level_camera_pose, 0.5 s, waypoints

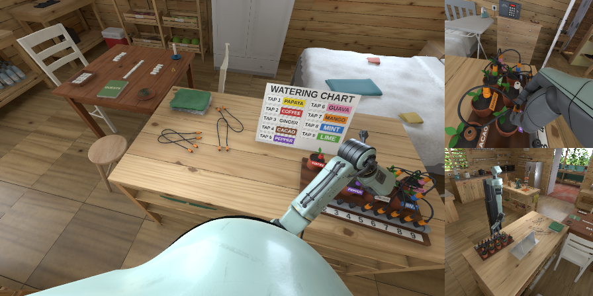R 537 612 315, 21 92 34, 83 1 -56, 6, tips 19 38 148, 22 73 150, 8 53 85, -14 50 75. Base. Camera 1574, 0 79 61, 100 0 0
R634653329521592534583501444006t500500500i500500500m500500500r500500500 B500500500

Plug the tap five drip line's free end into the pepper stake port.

R634652328522592533583501444014t500496501i497508501m499500504r500499504
